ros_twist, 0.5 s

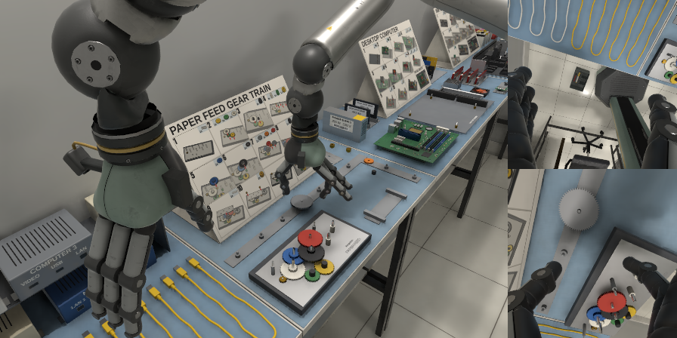R 502 -131 891, -3 0 -100, -97 -26 2, 70, tips 0 -45 145, 23 101 131, 0 43 146, -23 102 129. L 474 341 1120, 0 0 -100, 0 -100 0, 126, tips 0 76 145, 23 -74 147, 0 -74 147, -23 -74 147. Base. Camera 233 533 1426, 44 -71 -55, -87 -49 -5

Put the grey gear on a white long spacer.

right_twist: {linear: {x: 0.046, y: -0.086, z: -0.062}, angular: {x: 0.00, y: -0.01, z: 0.28}}
right_gripper: {position: 0.071}
right_thumb: {thumb_x: 0.000, thumb_y: 0.000, thumb_z: 0.000}
right_index: {index_x: 0.000, index_y: 0.000, index_z: 0.000}
right_middle: {middle_x: 0.000, middle_y: 0.000, middle_z: 0.000}
right_ring: {ring_x: 0.000, ring_y: 0.000, ring_z: 0.000}
left_twist: {linear: {x: 0.000, y: -0.001, z: 0.000}, angular: {x: 0.00, y: 0.00, z: 0.00}}
left_gripper: {position: 0.126}
left_thumb: {thumb_x: 0.000, thumb_y: 0.000, thumb_z: 0.000}
left_index: {index_x: 0.000, index_y: 0.000, index_z: 0.000}
left_middle: {middle_x: 0.000, middle_y: 0.000, middle_z: 0.000}
left_ring: {ring_x: 0.000, ring_y: 0.000, ring_z: 0.000}
cmd_vel: {linear: {x: 0.000, y: 0.000}, angular: {z: 0.000}}
